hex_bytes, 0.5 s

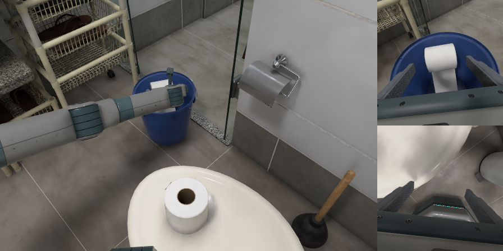R -77 688 113, 0 100 0, -1 0 -100, 128. L -113 895 990, -20 59 79, 97 0 24, 128. Camera 1177, -1 75 66, 100 1 0

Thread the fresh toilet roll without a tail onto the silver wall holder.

800800800800800800000AC882F45379F7F6844000
